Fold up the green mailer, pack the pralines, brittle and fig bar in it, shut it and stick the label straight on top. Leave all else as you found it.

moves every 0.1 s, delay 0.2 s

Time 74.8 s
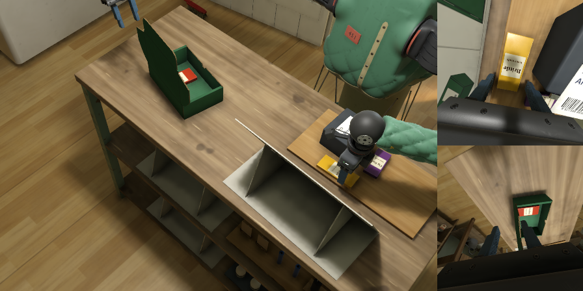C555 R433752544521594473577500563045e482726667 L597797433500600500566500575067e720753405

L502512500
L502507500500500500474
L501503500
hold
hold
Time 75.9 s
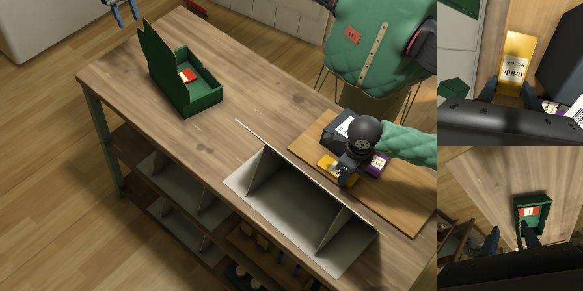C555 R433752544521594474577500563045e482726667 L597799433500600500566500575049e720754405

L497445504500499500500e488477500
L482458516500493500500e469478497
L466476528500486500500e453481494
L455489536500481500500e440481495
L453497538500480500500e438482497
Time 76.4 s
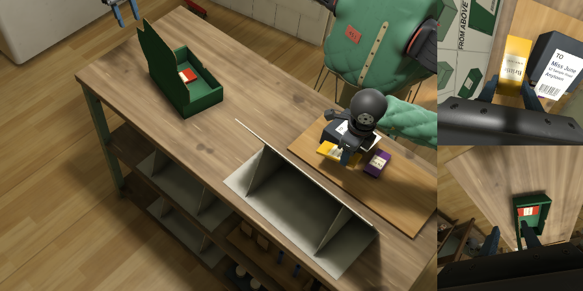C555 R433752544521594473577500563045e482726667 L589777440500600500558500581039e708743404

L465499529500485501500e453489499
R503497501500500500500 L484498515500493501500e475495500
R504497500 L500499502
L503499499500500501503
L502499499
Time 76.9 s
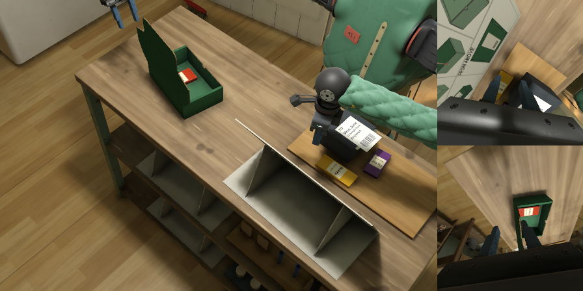C555 R433752544522594474577500563045e482726667 L575777452501600500539500592039e691737404

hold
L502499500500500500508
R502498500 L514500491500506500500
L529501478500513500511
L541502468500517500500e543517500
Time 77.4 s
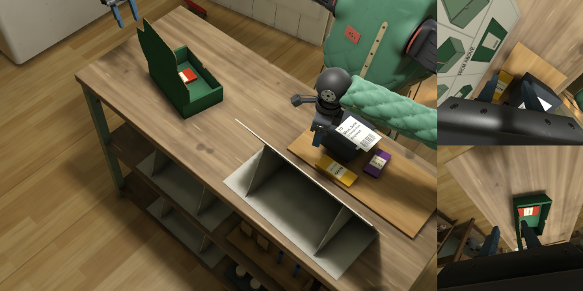C555 R433753544522594474577500563045e482726667 L576777450500600499543500590049e693738404

L547504464501519500500e549518503
L536518473501515500500
L520537484500509500500
L508544493
L503537498499501500503
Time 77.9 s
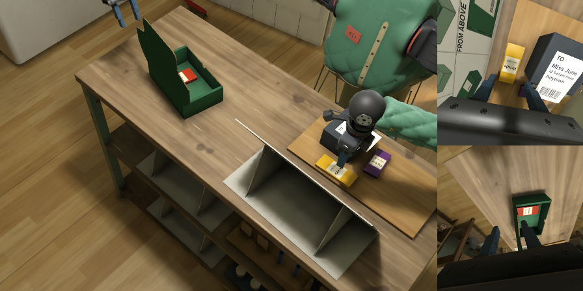C555 R433752544521594474577500563045e482726667 L595786435500600500565500576060e716749405

L501522501
L501509501
L502501501500500500500
hold
L501499500
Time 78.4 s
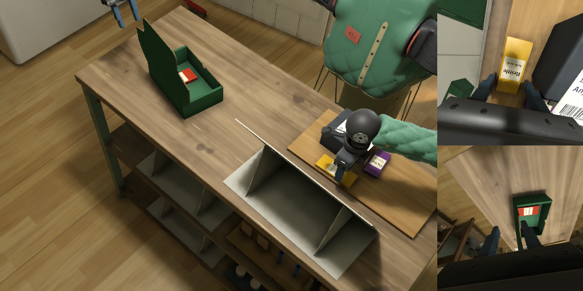C555 R433752544522594474577500563045e482726667 L595797435500600500566500575063e717754404

hold
hold
hold
L501505500e497500499
L501512499500501500500
L501512499
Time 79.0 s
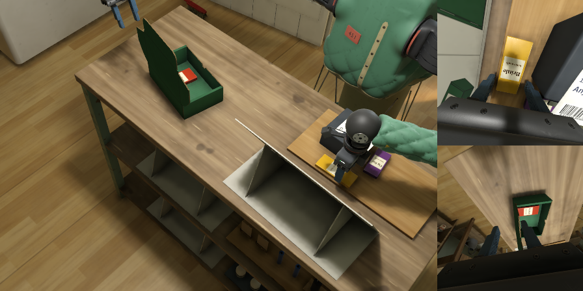C555 R433752544522594474577500563045e482726667 L595797435500600500566500575063e717753404

L501507500500500501475
L501502500
L501500500500500500500
hold
hold
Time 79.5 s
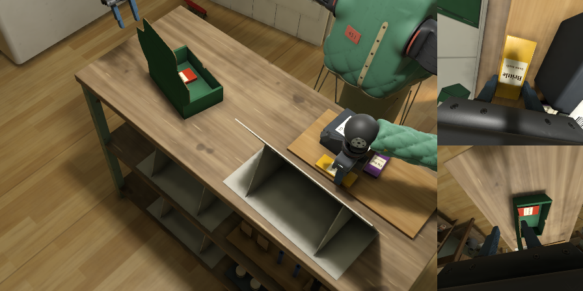C555 R433752544522594474577500563045e482726667 L595802435500600500567500575049e717755404

hold
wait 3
L502494500
L502487500
L501473500
L500461501e494486500
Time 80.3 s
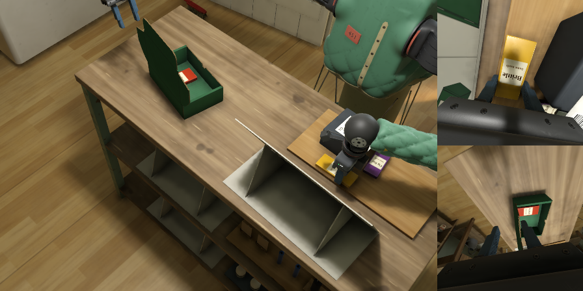C555 R433752544522594474577500563045e482726667 L595800435500600500567500574049e717754404

L496449505500499500500e486480500
L488447510500496500500e477476499
L472463522500488500500e459476497
L457485534500482500500e442479496
L450498539500479500500e435483497
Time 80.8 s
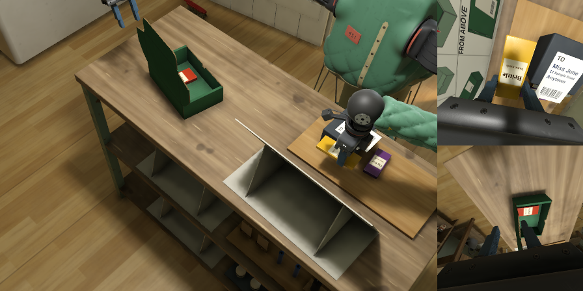C555 R433752544521594474577500563045e482726667 L589777440500600500560500580049e708743404

L449499540501479500500e434484500
L450498540501479501500e434484504
L450498540500479501500e434484508
L450498540500479501500e433485512
L451499539500479501500e435487515
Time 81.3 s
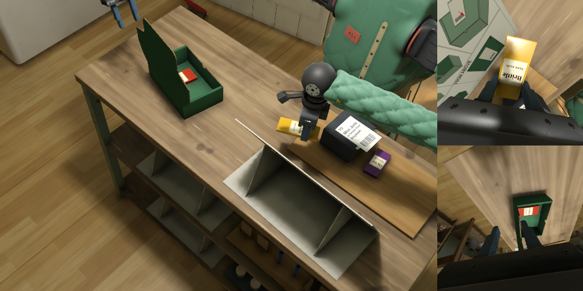C555 R433752544522594474577500563045e482726667 L561777461501600500524500597049e674732406

L450499539500479501500e436487518
L449499540500479501500e435488522
L450498539500479501500e438490525
L450498539500479501500e439491528
L449498540500478501500e440492531
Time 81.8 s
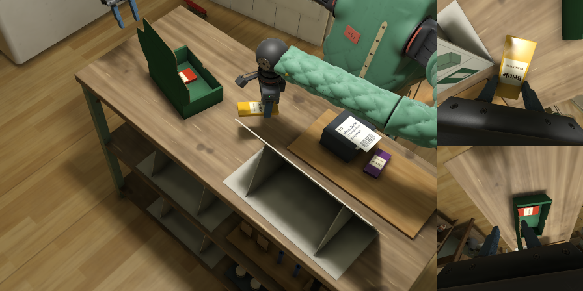C555 R433752544522594474577500563045e482726667 L533777482501600500485500599049e641723417

L450498539500479501500e441494534
L449499540500479501500e442496537
L451500538500481501500e445498539
L451502538500488501500e446503540
L452503537e449509540
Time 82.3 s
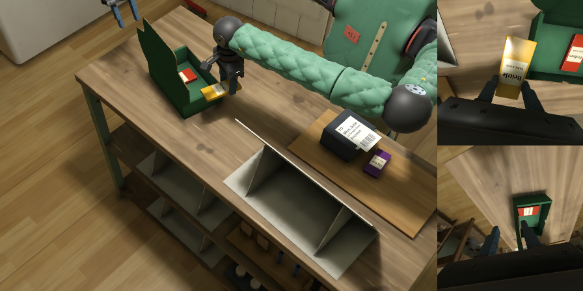C555 R433752544522594474577500563045e482726667 L505777504501600500448501586049e611718436

L459504532e456511536
L470503523e467511528
L484500511500500502500
L495499504
hold
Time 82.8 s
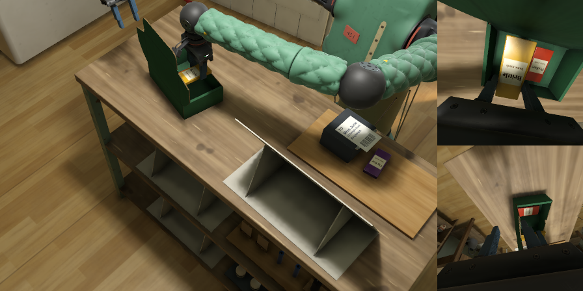C555 R433752544522594474577500563045e482725667 L485780519501600500445501584049e593720451

hold
hold
hold
L501512500500501500500
L502527499
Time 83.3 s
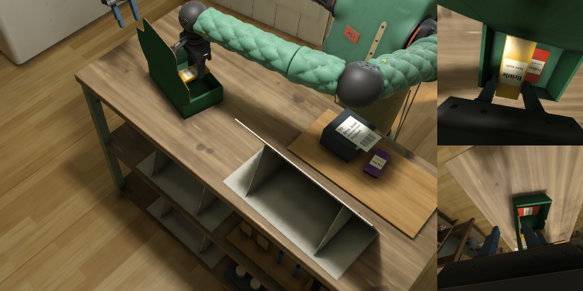C555 R433752544522594474577500563045e482726667 L485780519500600500445500584049e593720452

L502535499500501500500e490522499
L502535499e491521499
L502531500e490519501
L502526500
L502518500
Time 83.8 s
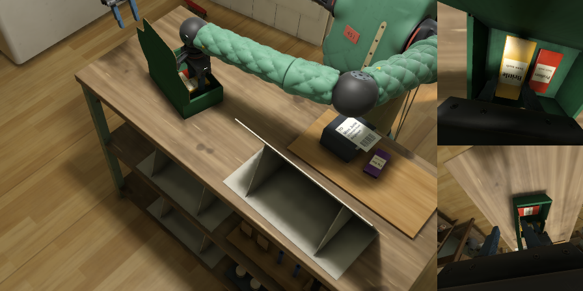C555 R433752544522594474577500563045e482725667 L485797519500600500446500584049e591728449

L502512500
L501506500
L501503500500500500513
hold
hold
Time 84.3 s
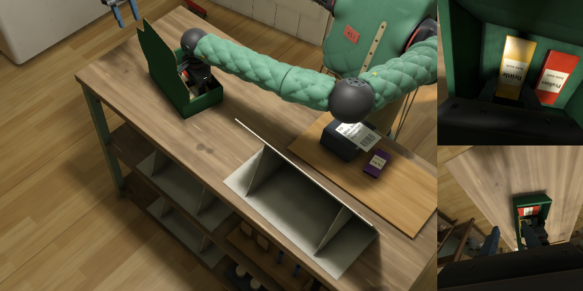C555 R433752544522594474577500563045e482725667 L485804519500600500446500584049e590731449

hold
L501495500
L501478500
L502458500e500486507
L504445499e503478508
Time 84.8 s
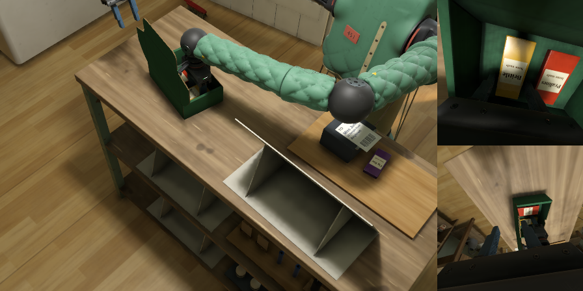C555 R433752544522594474577500563045e482725667 L485801519500600500446500584062e590730449

L509442497500500500505e506478505
L526457487e518485489
L544474477500500500509e533490473
L554488471500504500500e539497466
L557494470500508500504e542502464
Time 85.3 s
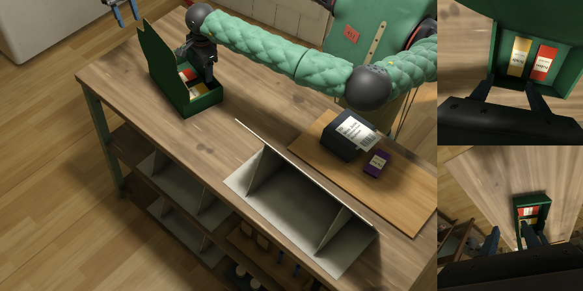C555 R433752544522594474577500563045e482725667 L495778513500600500446500584071e602718444

L556499471500512499500e542508465
L557500470500514499504e545510465
L557500471500516499500e546512467
L557500471500516499504e547514469
L558501470500516499500e549516471
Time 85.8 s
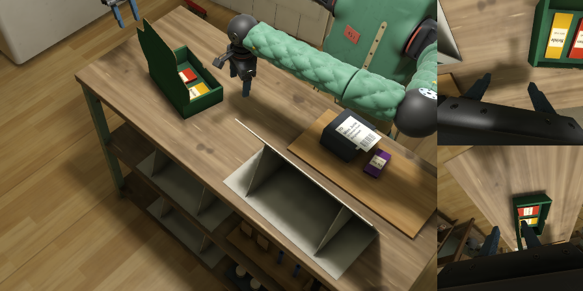C555 R433752544522594474577500563045e482726667 L525776497499600500466500594079e629718424

L557502471500516499504e551515474
L557501471500517499500e553517476
L557501471500517499505e554518479
L556501471500516499500e556519481
L557501470500516499504e559519484
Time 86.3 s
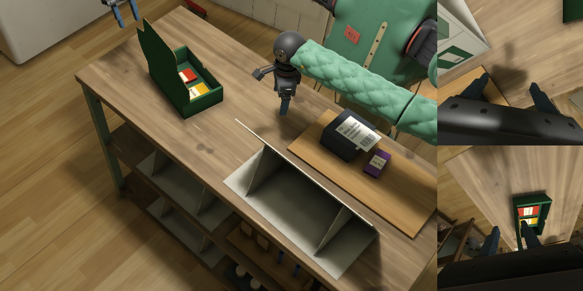C555 R433752544522594474577500563045e482726667 L555777482499600500496500600092e660725410

L557501470500516499500e559520488
L558501470500517499504e562521491
L559500470500517499500e564523494
L558500470500517500504e565525498
L557501471500516500500e564524503
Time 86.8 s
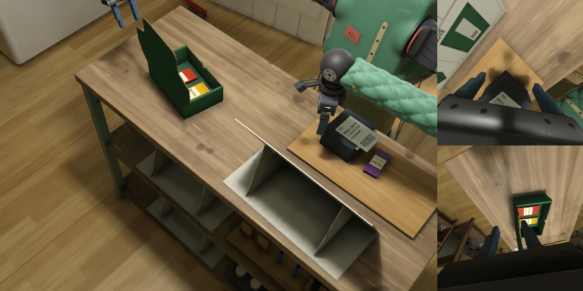C555 R433752544522594474577500563045e482726667 L585777465500600500527500596100e695735405

L557501470500516499505e564523507
L557501470500517499500e564524511
L555505472500516499500e561525514
L542521479500512499500
L526537487500507499500
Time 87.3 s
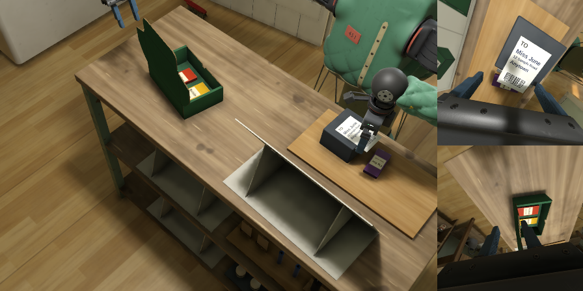C555 R433752544522594474577500563045e482726667 L615779450499600500554500584109e732748410

L513542493500503499500
L504535498500501500500
L501521500
L501507501
L501501501
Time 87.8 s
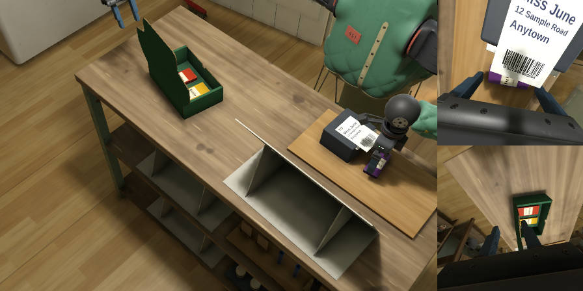C555 R433752544522594474577500563045e482726667 L622796446500600500560500580109e742758412

hold
hold
L502506501500501500500
L502513501
L502512500
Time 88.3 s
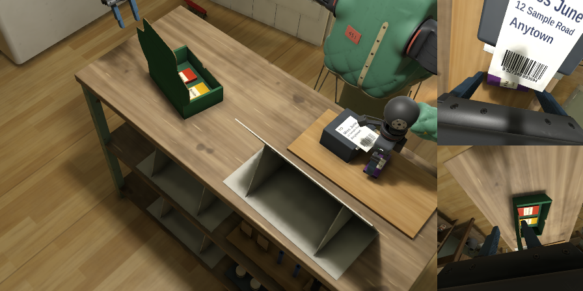C555 R433752544522594474577500563045e482726667 L622798446500600500560500580109e743758412

L502508500500500500478
hold
hold
hold
hold
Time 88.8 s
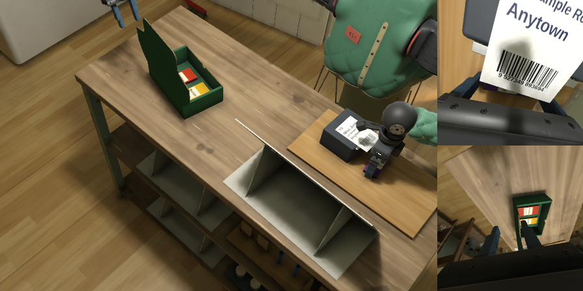C555 R433752544522594474577500563045e482726667 L622802446500600500561500579099e743760413

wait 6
L501494501e495494499
L501487500
L503475497
L507463495
L509450492
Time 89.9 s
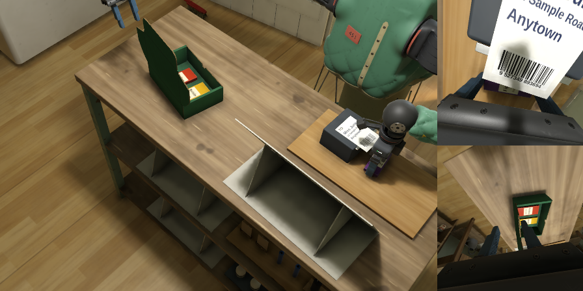C555 R433752544522594474577500563045e482726667 L622799446500600500561500579099e743757413

L505445493
L484457506500494500500e472479490
L461477520500488500500e447473483
L448492528499486499500e432472481
L445497530500485500500e429476484
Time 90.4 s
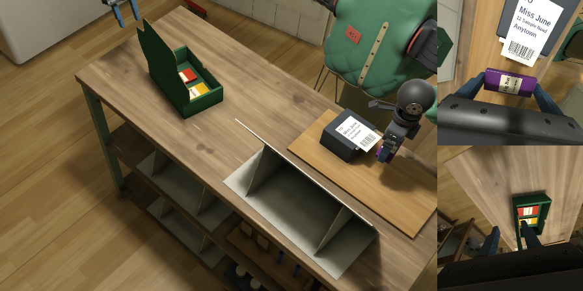C555 R433752544521594474577500563045e482726667 L619776445499600500556500583099e734748410

L445499531500485501500e430478488
L446500531500485501500e428480492
L447500531500486501500e430482496
L445499531500485501500e428482500
L445499531500485501500e429484504
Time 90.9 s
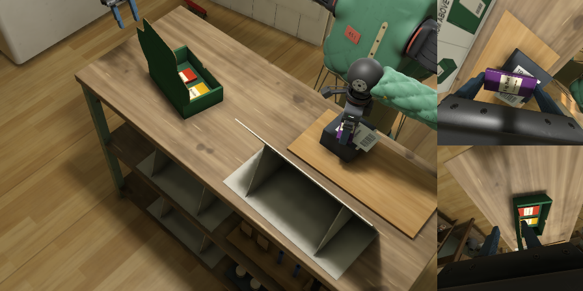C555 R433752544522594474577500563045e482726667 L589775461501600500531500595099e697735405

L445500531500485501500e431485507
L445500530500485501500e432487511
L446499530500485501500e434488514
L445500531500485501500e433490518
L445500531500485501500e436491521
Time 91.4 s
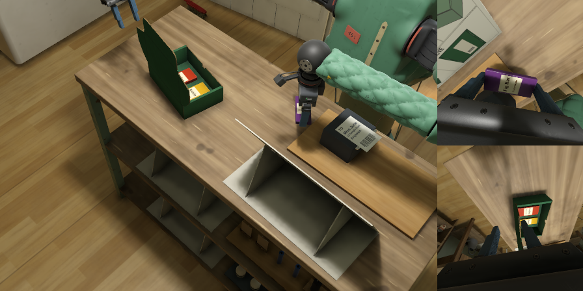C555 R433752544522594474577500563045e482726667 L559775478501600499503500600099e661725410

L445500530500485501500e438493524
L445499530500485501500e439494527
L446499529500485501500e442496528
L447499529500485501500e444497531
L447500529500486501500e445499534
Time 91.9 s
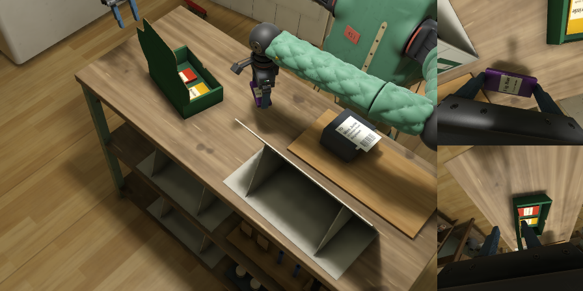C555 R433752544522594474577500563045e482726667 L528776495501600500475501597099e629719424

L446500529500486502500e446501536
L446500529500486502500e447503538
L445501529500487501500e447506542
L446504529500492501500e449511543
L447505528e451514544
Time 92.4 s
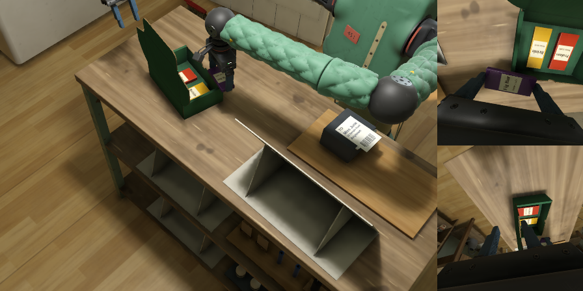C555 R433752544522594474577500563045e482726667 L499777511501600500450501587099e602717444

L456504523e458515539
L468503517500500501500e468514531
L482501508
L494499502
hold
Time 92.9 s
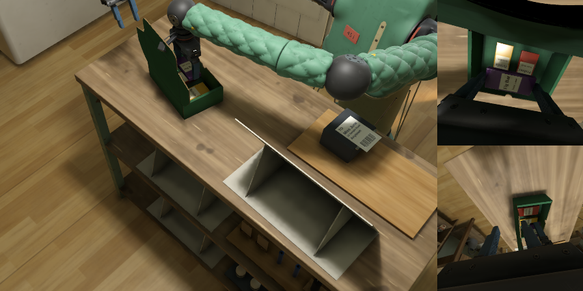C555 R433752544522594474577500563045e482725667 L475780524501600500446501584099e585721461

hold
hold
hold
L500517498500499500500
L500535497
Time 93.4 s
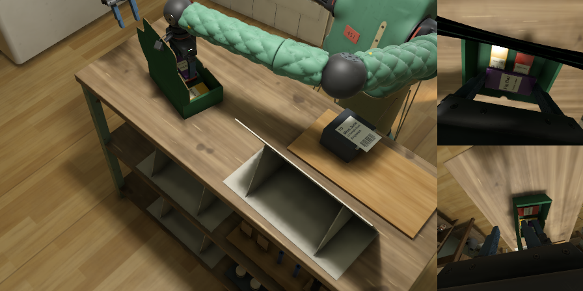C555 R433752544522594474577500563045e482725667 L474780524500600500446500584099e584721461

L501542498e490525499
L501535499e491520501
L502524501
L502514501
L502507500
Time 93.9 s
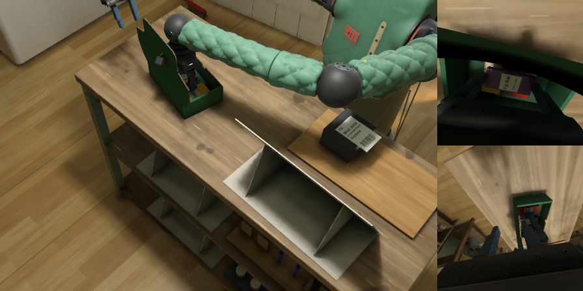C555 R433752544522594474577500563045e482725667 L474797523501600500445500584099e582730459

L502504499500500500511
L502504499499500500500
hold
L501501500
hold
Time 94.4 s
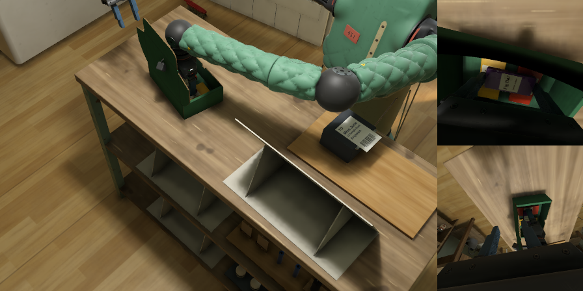C555 R433752544522594474577500563045e482725667 L474801523500600500445500583110e582732458

hold
L502494500
L502479500
L502461499e499488508
L504450496500503501500e503483506
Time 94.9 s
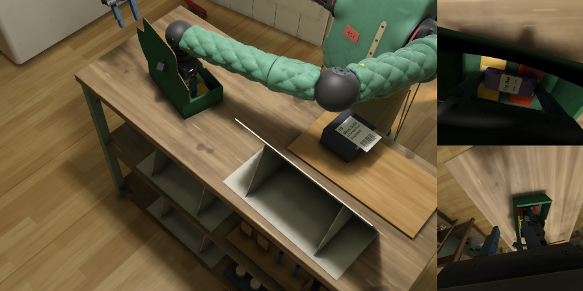C555 R433752544522594474577500563045e482725667 L474799524500600500445500584110e583730458

L508449493501508501488e506485501
L514456484501516502500
L519465477501525503487
L523470471501529503500
L524471472501530503491e520503476
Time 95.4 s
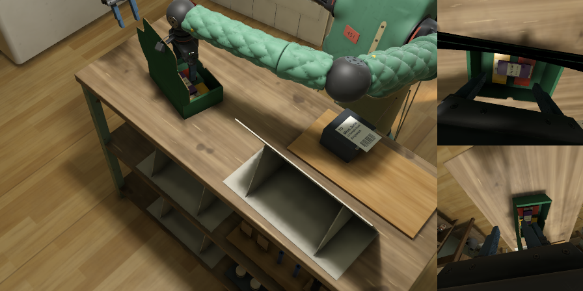C555 R433752544522594474577500563045e482725667 L478776519498600501461498592089e591721453

L523471473501530503500e520503478
L523470473501530504491e520505478
R504498503500502500500 L522472474501529503500e518508480
R506498504500504500500 L519473473501529503490e515509483
R506498506500505499500 L510478472501530503500e508512488
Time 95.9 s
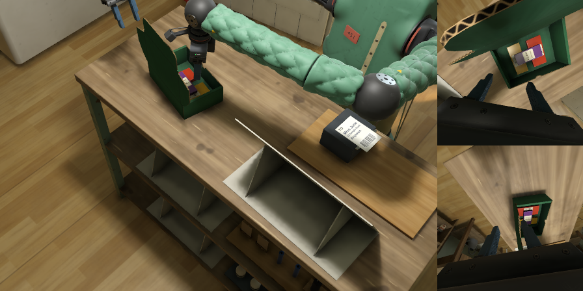C555 R433752544522594474578500563045e482726668 L489761504492600506516496599071e605721439

R506499506501505499500 L498483472501530503491e499515494
R506499505501505499500 L484490473501530503500e487518502
R506499504500504499500 L474496474501529504494e479519508
R504499504500503500500 L473498476501526503500e476517512
R503498502 L477498480500521503500e478514513
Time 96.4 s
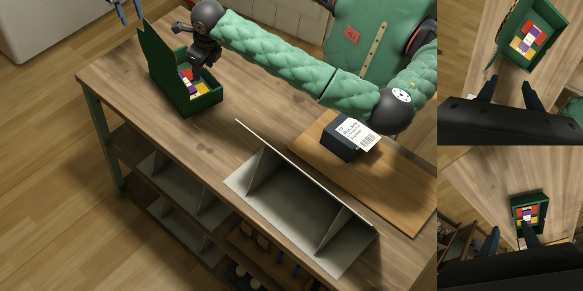C555 R436752547520594472583498556045e483727672 L488752489492599512566496575046e606727435

L487498488500513502500e483509511
L496498495500506501500
hold
L501498500
hold
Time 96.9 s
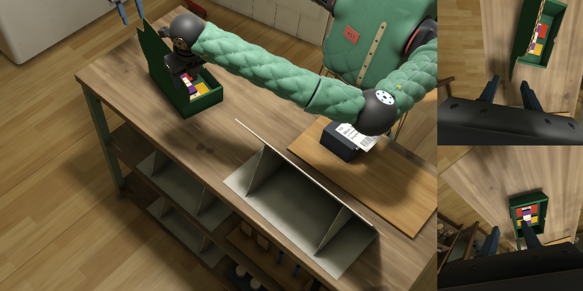C555 R436752547520594472584498554045e484727673 L479752481493598516584498554046e602730438

hold
hold
hold
R502497499 L503498500
R503497499
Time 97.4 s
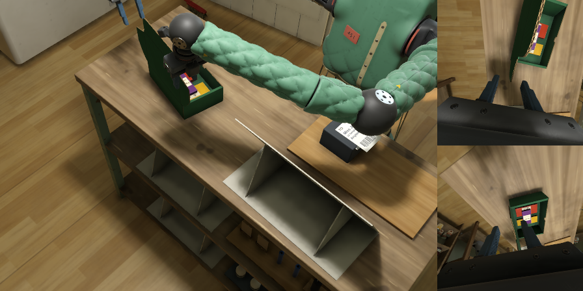C555 R436753547520594472584498554045e484727673 L479752481492598516584498554046e601730438

hold
hold
L502498501
hold
R503503499 L501503501
R505512496 L500513502
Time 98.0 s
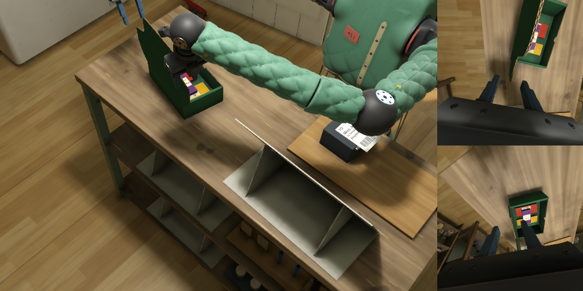C555 R437752547520594472584498554045e484727672 L479752482492599516584498554046e602730438

R506519494500500499500 L499521503
R506522493 L499524503
R506520494 L500521504
R506515495e497502494 L501516503e493511502
R505508498500500500460 L501509502500500500460e494507503
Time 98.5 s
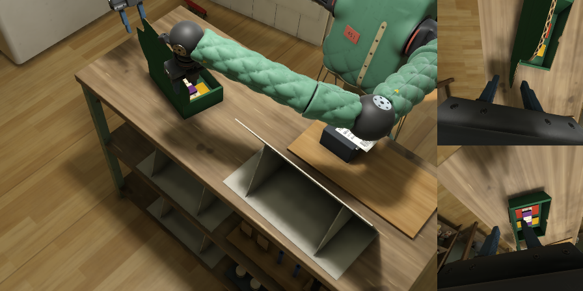C555 R438761544521594472584497554045e482731672 L478761483493599516584498554046e601736436

R504502499500500500460 L502502501500500500460
R502499500500500500460 L502499501500500500460
L501499500500500500473
hold
hold
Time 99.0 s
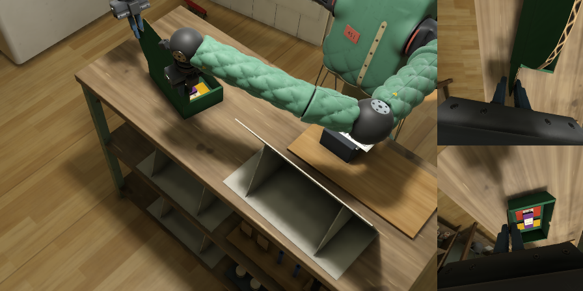C555 R439765544521594472584497554003e483730672 L478765484493599516584498554002e601736436

R502498500500501501500 L502499500500499501500
R502498501500503501500 L503499500500497501500
R504499501500509500500 L504499502500492500500
R506499503501516500500 L506499504500484500500
R509498503501522501500 L508499506500477501500e503496499
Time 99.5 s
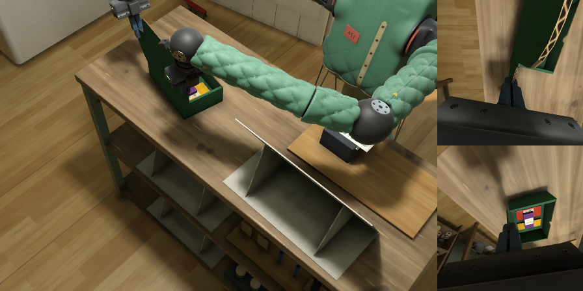C555 R440765544519594471586498551002e483731674 L478765484492599515582498557002e601736436

R510498503500526501500 L508499507500474501500e503493500
R511499502500528501500 L507499508500473500500e501493502
R511499501501528500500e500508505 L506499508500472500500e499493503
R511498500501527500500 L506499509499472500500e498492505
R511499499500528500500 L505499509499472500500e496491507
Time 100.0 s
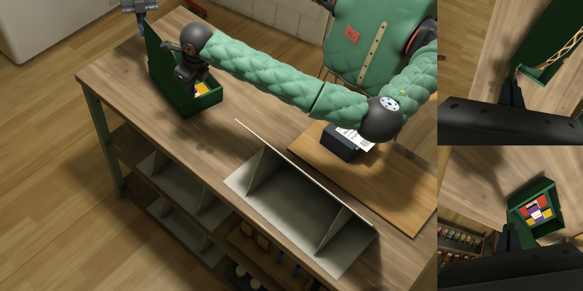C555 R444765545504594466600499509002e486733681 L482765487485598509550499587002e606731434

R511499498500527500500 L504499509500473500500e495491508
R511499497500528500500 L503499510500472500500e493490510
R511499496501526500510 L502499510500472500500e491490512
R511499494501522500500 L501499510500472500500
R512499493500515500524 L500499509500473500500
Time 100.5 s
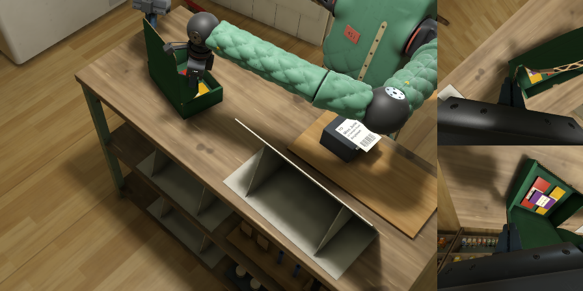C555 R449765544485594468591500458002e487731683 L483765492482598500499500600002e606723437

R510498493500509500500 L499499509500475500500
R510498495500502500510 L498499508500477500500
R509498496500493500500 L498499507500480500500e487494515
R507498499500483500500 L499499506500484500500e489495513
R506498501500474500500 L499499504500489500500
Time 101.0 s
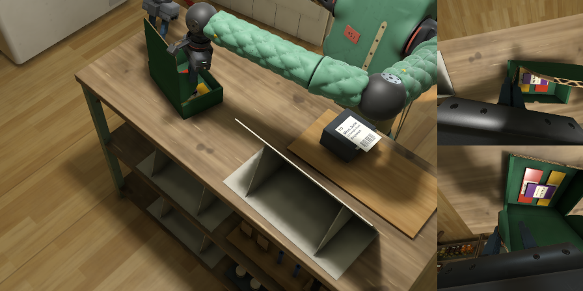C555 R453765541480594472582500442037e487729680 L482765497484598492454500589002e603717443

R505498502500469500500 L500499502500494500500
R504498502500467500500e496508498
R504498502500467499500e496506497 L503499501499501501500
R505499504500466499500e496506496 L505500502498501503500
R507501506500467500500e496508497 L507502504495501507500
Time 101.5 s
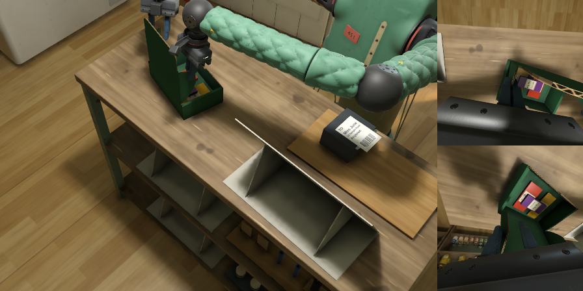C555 R455765542496594466599500489037e486734682 L481765498486598489441500581002e602715445

R509503508499469500500e496508497 L510505507492501511500
R511505510499471500500e497508498 L513507509490501515500
R512507511500475500500 L514510510489501517500
R513510511500482500500 L514512509487501519500
R514512509 L514514509486500520500
